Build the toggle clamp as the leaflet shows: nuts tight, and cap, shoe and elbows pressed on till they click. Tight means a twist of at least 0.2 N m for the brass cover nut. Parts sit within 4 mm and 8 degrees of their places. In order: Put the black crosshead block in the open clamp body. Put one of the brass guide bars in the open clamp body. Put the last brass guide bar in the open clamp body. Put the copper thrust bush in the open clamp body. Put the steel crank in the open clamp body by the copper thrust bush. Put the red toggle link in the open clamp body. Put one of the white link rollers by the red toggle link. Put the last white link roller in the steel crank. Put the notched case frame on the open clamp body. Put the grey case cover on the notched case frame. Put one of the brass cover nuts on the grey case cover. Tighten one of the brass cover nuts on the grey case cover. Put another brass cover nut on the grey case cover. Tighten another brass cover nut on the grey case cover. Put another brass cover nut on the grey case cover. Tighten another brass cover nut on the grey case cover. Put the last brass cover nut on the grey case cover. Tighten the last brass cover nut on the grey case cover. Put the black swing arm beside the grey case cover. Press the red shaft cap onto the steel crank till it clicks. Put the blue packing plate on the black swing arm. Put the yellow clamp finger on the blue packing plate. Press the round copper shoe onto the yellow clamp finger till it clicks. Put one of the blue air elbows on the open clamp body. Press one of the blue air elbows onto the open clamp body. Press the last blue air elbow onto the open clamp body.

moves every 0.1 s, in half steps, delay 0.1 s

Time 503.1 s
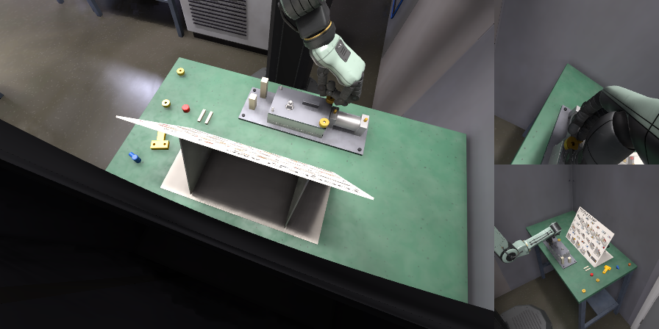C566 R556624356503600498589497454024t519535649i531577650m509578649r487548579e540562450

R498500499500462500500
R498500499500464500500
R500500500502464501500
R500498500502464501500
R501498498501464498500
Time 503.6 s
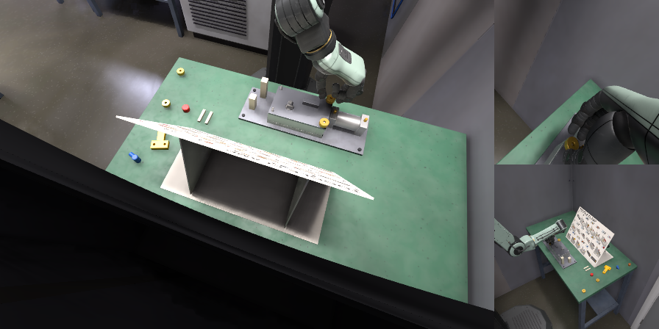C566 R556624356503600500599497489024t519535649i531577650m509578649r487548579e538558438

R501500498501462498500
R500500497502464501500
R501498498502480501500
R500498500500494500500
hold
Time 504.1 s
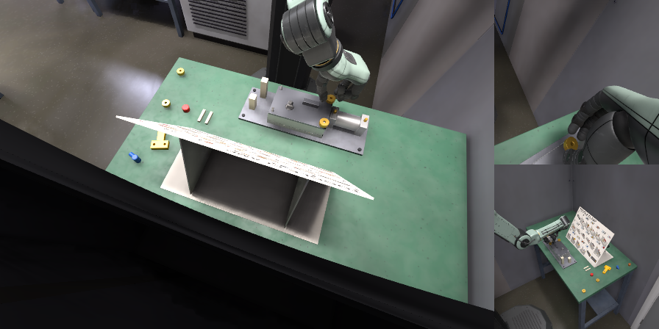C566 R556624355503600501598497520024t519535649i531577650m509578649r487548579e538553427

hold
R500502500500484500500
R501502498500468500500
R501500498500464500500
R500498500502462501500
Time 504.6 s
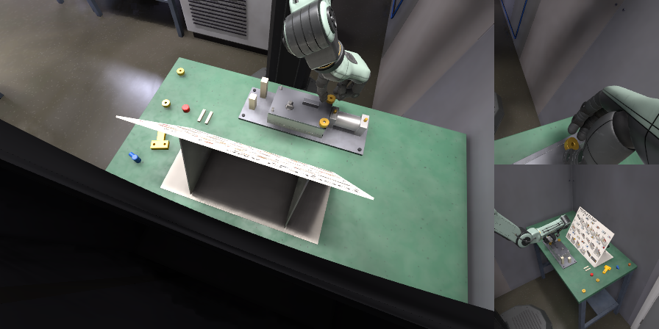C566 R556624355503600501595497532024t519535649i531577650m509578649r487548579e538551423

R500498500502462501500
R500498500500462500500
R500500500500462500500
R500500497500464500500
R501500498502464501500
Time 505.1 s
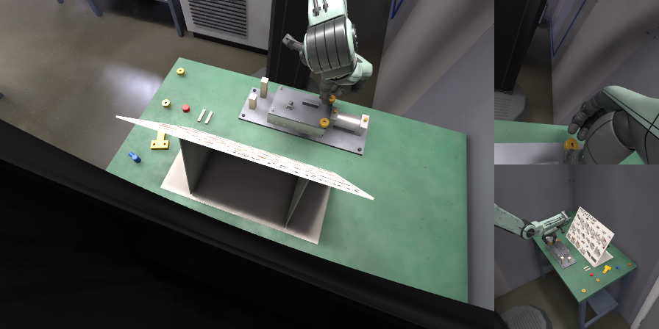C566 R556624355502600502576497564024t519535649i531577650m509578649r487548579e540545413

R503500500502462501500
R500500500500462500500
R500500500500464500500
R500502500499464502500
R503506500499462502500
